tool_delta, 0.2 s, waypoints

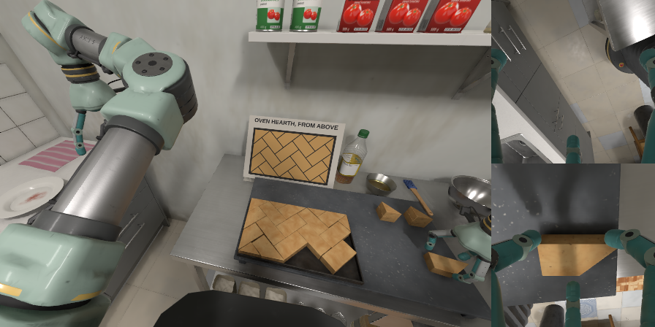R 591 535 222, 0 100 0, 62 0 -78, 77, tips 0 -46 147, 40 23 147, -40 23 147. L -365 251 431, 0 100 0, 99 0 -14, 142, tips 0 82 147, 71 -41 147, -71 -41 147. Base. Camera 631, 0 63 78, 100 0 0

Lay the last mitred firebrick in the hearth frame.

R501499507500499500499t500500500i500500500m500500500 L500499500500500500500 B500500499
